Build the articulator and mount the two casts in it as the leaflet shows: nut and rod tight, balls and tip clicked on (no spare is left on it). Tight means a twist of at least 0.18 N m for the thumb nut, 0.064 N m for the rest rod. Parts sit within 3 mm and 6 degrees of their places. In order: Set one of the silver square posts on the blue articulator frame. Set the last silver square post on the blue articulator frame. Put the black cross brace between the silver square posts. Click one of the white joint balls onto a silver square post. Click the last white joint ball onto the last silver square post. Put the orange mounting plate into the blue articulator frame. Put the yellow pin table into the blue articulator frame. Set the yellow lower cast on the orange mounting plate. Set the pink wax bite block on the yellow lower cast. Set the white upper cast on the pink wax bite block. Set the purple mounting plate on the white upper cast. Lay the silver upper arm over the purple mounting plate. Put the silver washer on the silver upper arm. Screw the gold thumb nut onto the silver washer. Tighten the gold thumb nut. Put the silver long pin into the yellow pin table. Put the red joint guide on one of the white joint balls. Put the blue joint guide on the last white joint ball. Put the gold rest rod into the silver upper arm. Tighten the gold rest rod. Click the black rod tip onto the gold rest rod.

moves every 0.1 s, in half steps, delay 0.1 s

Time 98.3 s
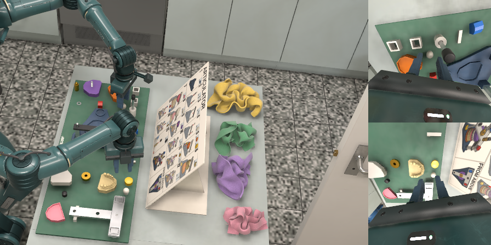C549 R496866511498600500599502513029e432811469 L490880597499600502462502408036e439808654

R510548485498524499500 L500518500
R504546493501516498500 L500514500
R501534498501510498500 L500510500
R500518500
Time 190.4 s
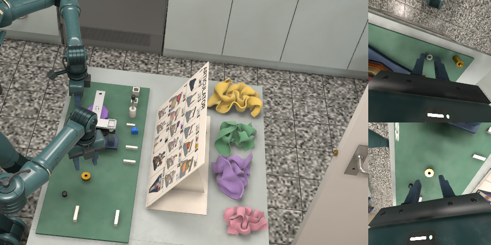C549 R465873520498600499589502545046e423819456 L444884601501600498495502600026e426821672

R499520502
L500500500
hold
hold
L500500500
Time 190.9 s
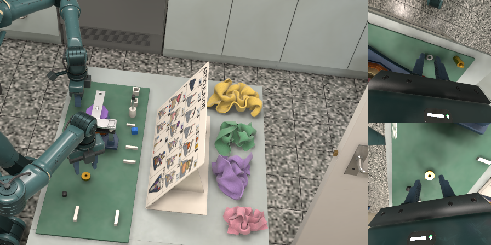C549 R465876520499600500589501546046e423820456 L444884601501600498495502600026e426821672

hold
L500502500
hold
L500504500
L500504500
L500504500
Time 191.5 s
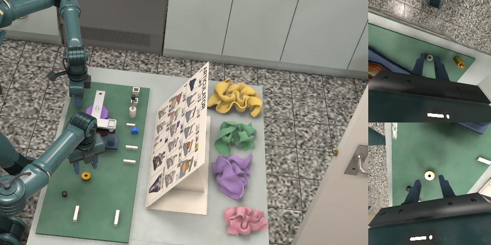C549 R465876520499600500589501546046e423820456 L444885601501600498495502600026e426821672

L500504500
hold
L499502502
L499504502
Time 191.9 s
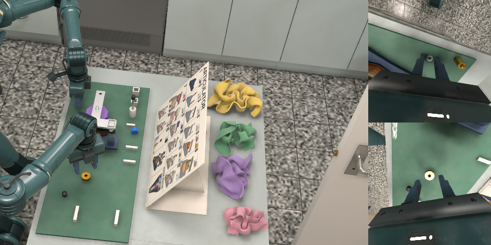C549 R465876520499600500589501546046e423820456 L444885601501600498495502600026e426821672

L500504500
L500504500
hold
hold
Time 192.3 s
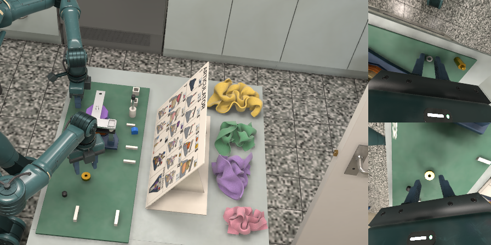C549 R465876520499600500589501546046e423820456 L444886601501600498495502600026e426822672

L500502500
hold
hold
L500502500500500500474
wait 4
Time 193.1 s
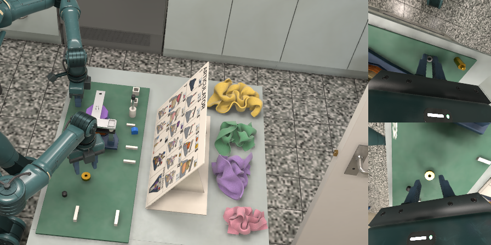C549 R465876520499600500589501546046e423820456 L444886601501600498495502600014e426822672

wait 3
L500482500
L500460500
L501438498
L504426497
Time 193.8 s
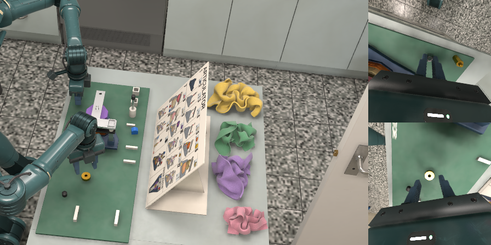C549 R465876520499600500589501546046e423820456 L444880601501600498495502600014e426819673

L502418496
L499416497
L502418496e503456495
Re500494500 L508424493
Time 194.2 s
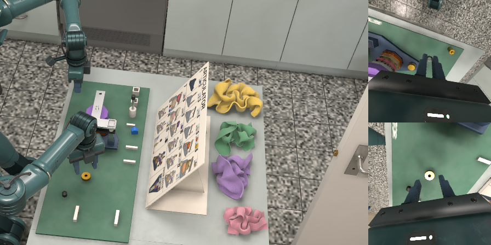C549 R465876520499600500589501546046e423821456 L444863600501600498495502600014e427810672

L521446470500496500500e525472468
L534468445500490500500
L544488430502488501500
L548490426500488500500
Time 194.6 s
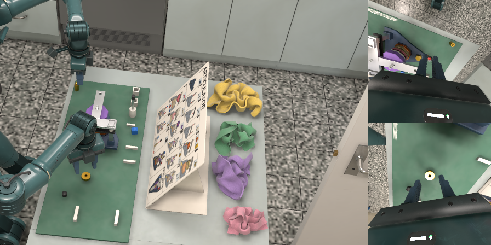C549 R465876520499600500589502546046e423820456 L451852590501600499490501599014e434806662

L546494429498488499500
L546496431498486499500
L539498439499488497500
L533502447499490497500
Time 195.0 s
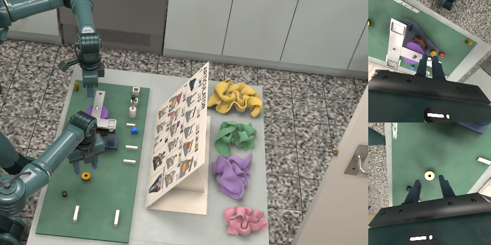C549 R465876520499600500589501546046e423820456 L460851576501600499481502598014e442804647

L521512468
L507522486500498500500
L501516498
hold
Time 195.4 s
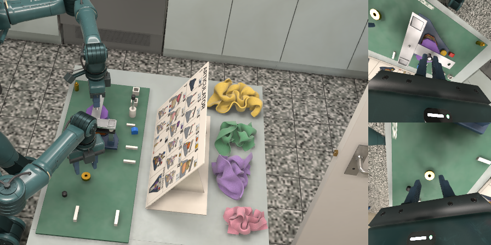C549 R465876520499600500589501546046e423820456 L463854570501600499478502598014e443806642

L500500500
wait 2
L502500501
L502502501
L504502500
